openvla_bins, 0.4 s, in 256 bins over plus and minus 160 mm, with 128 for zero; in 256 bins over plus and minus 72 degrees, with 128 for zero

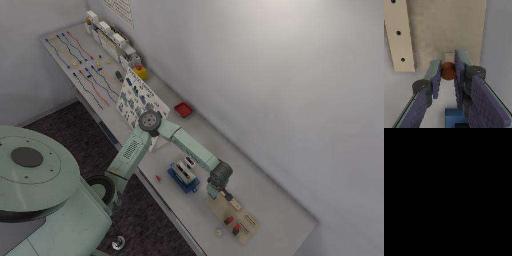R 106 322 1060, -4 59 81, -76 51 -41, 15. Base. Camera 1094, 3 -59 -81

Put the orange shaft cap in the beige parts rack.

128 141 145 128 128 128 1 128 128 128
